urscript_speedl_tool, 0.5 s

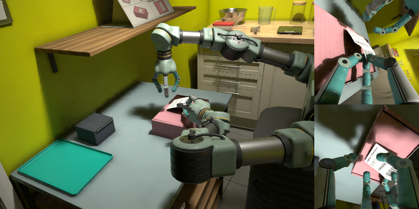R 4 459 964, 0 100 0, 84 0 -54, 50, tips 0 -33 147, 28 16 147, -28 16 146. L 90 496 892, -28 20 94, -6 -98 19, 0, tips 0 7 146, 6 -2 145, -5 -3 146. Base. Camera 1413, -4 48 88, 100 8 0

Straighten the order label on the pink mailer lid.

speedl(in_tool([-0.001, 0.002, 0.036, 0.00, -0.01, -0.07]), a=5) # right
rq_move(165) # right
set_thumb([0.000, 0.000, 0.000]) # right
set_index([0.000, 0.000, 0.000]) # right
set_middle([0.000, 0.000, 0.000]) # right
speedl(in_tool([-0.002, -0.004, 0.005, 0.08, 0.06, 0.06]), a=5) # left
rq_move(224) # left
set_thumb([0.000, 0.000, 0.000]) # left
set_index([0.000, 0.000, 0.000]) # left
set_middle([0.000, 0.000, 0.000]) # left
set_base([0.000, 0.000, 0.000])
